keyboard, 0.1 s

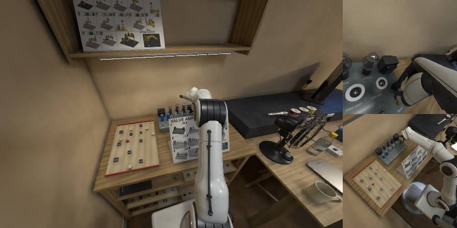R 221 633 827, 0 100 -1, 60 0 80, 10, tips 21 46 177, 22 93 178, 9 62 105, -14 57 94, -30 55 85. Base. Camera 1545, 0 61 79, 100 0 0

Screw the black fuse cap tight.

> x4 thumb 0 2 0
